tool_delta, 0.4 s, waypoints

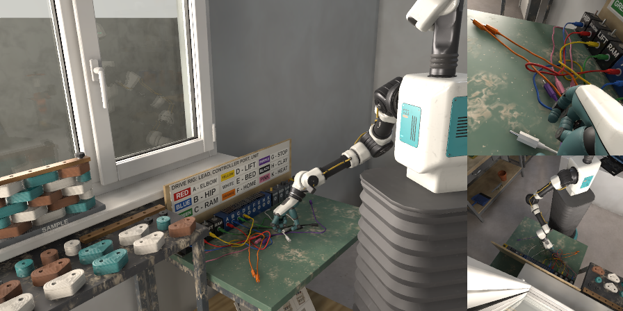R 179 757 1345, 7 96 -27, -97 0 -24, 25, tips 16 19 107, 16 75 107, 6 43 75, -9 40 66, -22 39 60. Base. Camera 783, -1 30 95, 100 4 0

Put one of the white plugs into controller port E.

R500499504500500500496t501504500i501495501m500500500r500500500l500500499 B500500500
